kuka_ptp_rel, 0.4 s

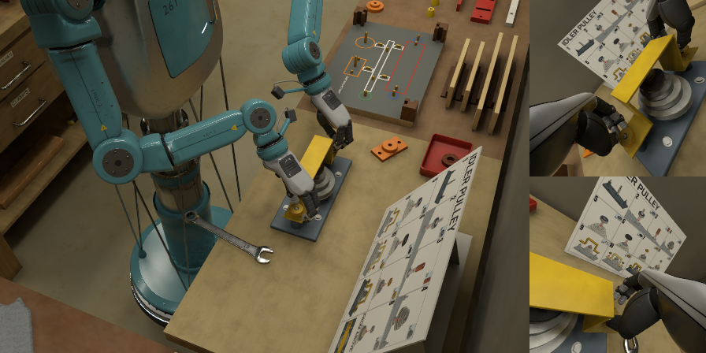R joints 19 20 -43 99 -9 -85 72, 448 -175 939, 2 1 -100, 88 -48 1, 28, tips 18 33 121, 24 75 125, 7 77 125. L joints 53 22 -90 91 17 -59 69, 451 34 933, 1 0 -100, -95 31 -1, 0, tips 4 -51 116, 26 -58 125, 7 -57 124. Torso joints 489. Base. Camera 728 -898 1899, -30 60 -74, 92 40 -4

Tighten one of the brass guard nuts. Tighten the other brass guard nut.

R: PTP_REL {A1 -0.13, A2 0.11, A3 -0.23, A4 0.38, A5 -0.36, A6 -0.17, A7 -0.06}
R: GRIP(52.7)
R: SET_thumb({thumb_x 1.0, thumb_y 3.9, thumb_z 0.9})
R: SET_middle({middle_x 0.1, middle_y -1.1, middle_z 0.5})
L: PTP_REL {A1 -0.04, A2 0.12, A3 0.00, A4 0.26, A5 -0.13, A6 -0.11, A7 0.09}
L: SET_thumb({thumb_x 0.3, thumb_y -3.3, thumb_z -0.8})
L: SET_index({index_x -0.4, index_y 2.9, index_z -0.6})
L: SET_middle({middle_x 0.2, middle_y 2.9, middle_z -0.4})
